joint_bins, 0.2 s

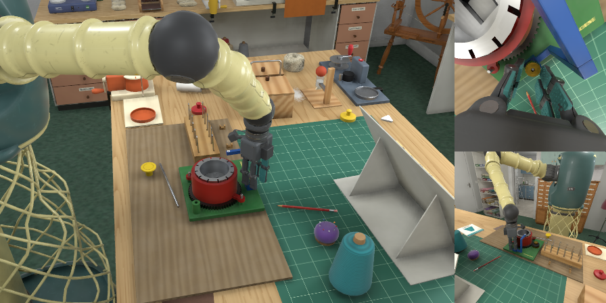R joints 111 47 35 105 -84 -49 112, 693 -341 73, -1 0 -100, 90 43 0, 32. Torso joints 847. Base. Camera 218 -1276 919, 31 75 -58, 92 -38 0

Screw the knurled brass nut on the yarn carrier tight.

128 127 130 127 129 126 71 73 125 128 128 128
